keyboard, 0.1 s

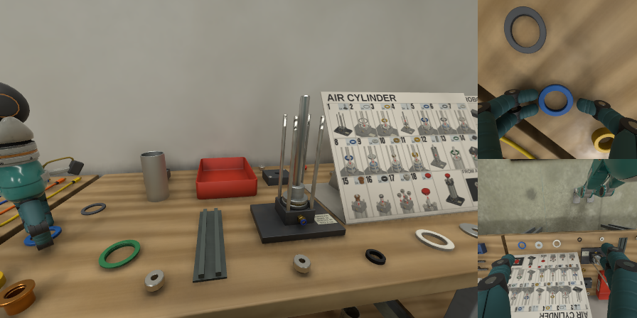R 358 -121 162, 0 100 2, -99 0 -15, 126, tips 0 -75 146, 12 74 147, -12 74 147. L -363 238 282, 0 100 1, 78 0 -63, 52, tips 0 35 132, 12 -34 133, -12 -33 133. Base. Head -9 17. Camera 241, 0 30 96, 100 0 0

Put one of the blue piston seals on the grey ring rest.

L> x10 index 0 1 0
